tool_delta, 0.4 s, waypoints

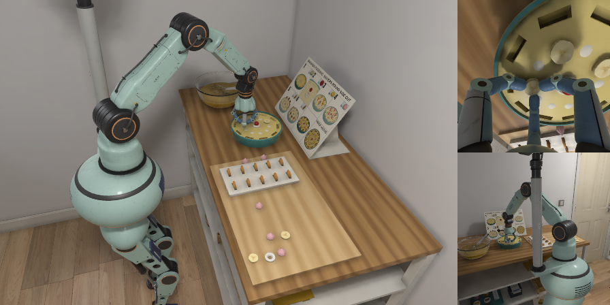R 69 871 1261, 0 100 0, 83 0 -56, 22, tips 0 -22 132, 16 9 132, -15 10 132. Base. Camera 921, 0 63 77, 100 0 0

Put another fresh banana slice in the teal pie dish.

R500500507500500501486t500502499i497498498m503497497 B500500500
